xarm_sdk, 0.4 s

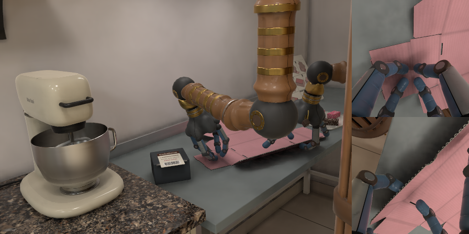R 391 -94 896, 28 8 -96, 96 2 29, 41, tips 0 -30 164, 144 0 159, 0 30 163, -146 0 157. L 485 195 884, -3 -37 -93, 66 -70 26, 25, tips 0 23 179, 20 1 177, -2 -21 177, -24 0 179. Base. Camera -509 680 1351, 91 -31 -27, -34 -94 -8
right.set_servo_cartesian([390.8, -94.1, 895.7, 163.3, -3.9, 92.6])
right.set_gripper_position(178)
right.move_thumb(0.0, -30.5, 163.8)
right.move_index(144.2, -0.1, 159.3)
right.move_middle(-0.1, 30.0, 163.2)
right.move_ring(-145.7, -0.1, 157.5)
left.set_servo_cartesian([484.7, 195.4, 883.8, 164.4, 15.2, 39.2])
left.set_gripper_position(108)
left.move_thumb(0.0, 23.3, 178.8)
left.move_index(20.1, 1.4, 177.2)
left.move_middle(-2.5, -21.2, 177.3)
left.move_ring(-23.9, 0.0, 179.0)
base.move(0.0, 0.0, 0.0)

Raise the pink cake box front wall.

right.set_servo_cartesian([396.4, -62.9, 899.7, 164.4, -3.0, 92.6])
right.set_gripper_position(174)
right.move_thumb(0.0, -29.5, 162.8)
right.move_index(147.0, -0.1, 156.4)
right.move_middle(-0.1, 29.9, 163.3)
left.set_servo_cartesian([483.8, 193.2, 875.5, 164.2, 15.6, 39.0])
left.set_gripper_position(151)
left.move_thumb(0.0, 23.7, 178.8)
left.move_index(33.3, -4.8, 183.3)
left.move_middle(8.7, -31.4, 182.3)
left.move_ring(-23.3, 0.3, 179.0)
base.move(0.1, -0.1, 0.0)
